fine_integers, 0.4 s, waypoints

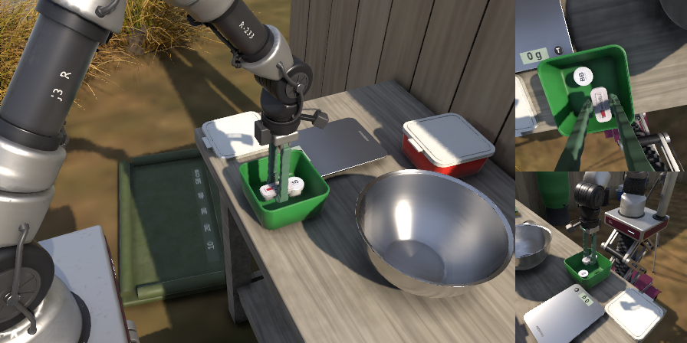R 505 159 67, 0 0 -100, 0 -100 0, 27. Camera 217 -412 710, 29 67 -68, 92 -39 0
50530,15927,6686,31394,42,-60,2671

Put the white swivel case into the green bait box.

50162,16138,2492,31358,-86,41,4384
